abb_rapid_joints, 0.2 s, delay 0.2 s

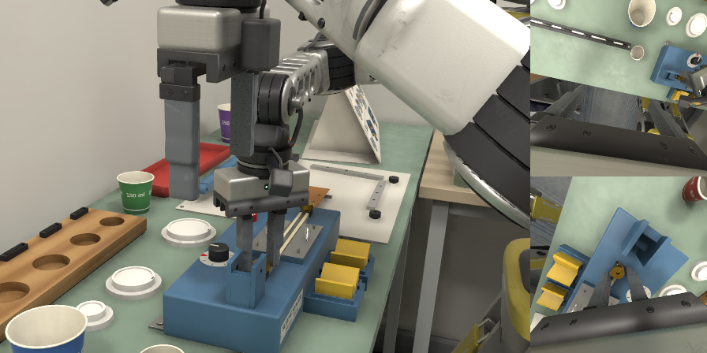R joints 81 -12 -90 80 -99 90 -43, 340 148 906, 0 0 -100, 71 71 0, 29. L joints 158 86 -127 116 -71 115 -147, 302 393 1112, 0 0 -100, 0 -100 0, 110. Torso joints 407. Base. Camera 122 837 1261, 28 -90 -32, -95 -31 4
T_ROB_R: MoveAbsJ [81.2,-12.3,-90.2,80.2,-98.7,90.5,-42.7], vmax, fine, tool0;
T_ROB_R: g_MoveTo 28.8;
T_ROB_L: MoveAbsJ [157.5,85.6,-126.7,115.9,-71.5,115.3,-147.0], vmax, fine, tool0;
T_ROB_L: g_MoveTo 110.0;
Set_torso [406.9];
Set_base [0.0,0.0,0.0];

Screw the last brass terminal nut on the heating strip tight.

T_ROB_R: g_MoveTo 18.8;
